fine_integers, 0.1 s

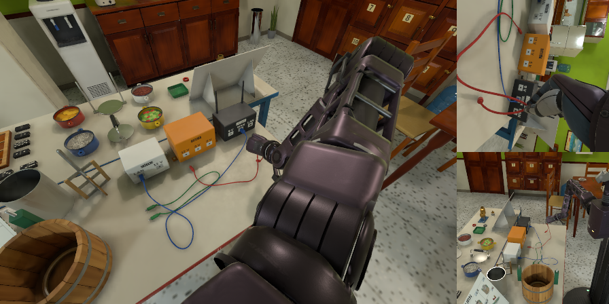R 302 -504 142, 25 -73 -63, 95 32 0, 0, tips 13 33 106, 14 45 106, 6 38 53, -9 35 47, -19 35 43. Base. Head -52 51. Camera 96 -64 687, 39 -50 -78, -79 -61 0
30161,-50367,14244,13650,19045,-6472,0,1272,3300,10561,1362,4510,10598,553,3759,5327,-892,3549,4725,-1877,3488,4345,0,0,0,-9121,8871

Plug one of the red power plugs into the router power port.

29780,-48754,12723,13898,19217,-6361,0,1369,4646,10098,1522,3302,10231,555,3763,5341,-904,3562,4703,-1845,3484,4367,6,-4,5,-9108,8870
